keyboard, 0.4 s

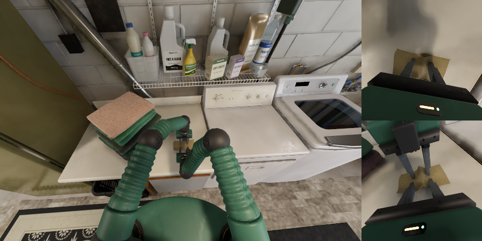R 13 820 433, -2 57 82, 100 0 3, 44. L 12 824 488, 0 100 1, 100 0 6, 42. Base. Head 2 49. Camera 838, -1 75 66, 100 2 0

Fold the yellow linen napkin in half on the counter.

R> x1 L> w1 x19
